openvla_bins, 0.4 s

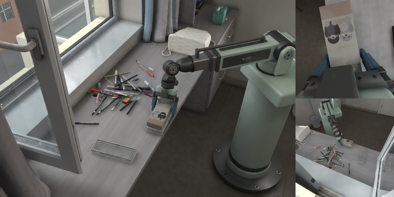R 78 60 1516, -15 94 31, -93 -24 28, 94. Camera 1059, 0 -76 -65

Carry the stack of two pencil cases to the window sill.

128 128 128 129 128 128 179
